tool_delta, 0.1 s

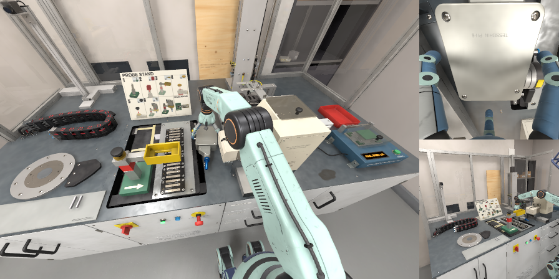R -15 590 595, 0 100 1, -85 -1 53, 142, tips 0 -93 140, 80 46 140, -80 46 140. Base. Camera 1497, 0 74 67, 100 0 0

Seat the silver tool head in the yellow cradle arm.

R501501505500500500500t500501500i499499501m500499501 B500500500
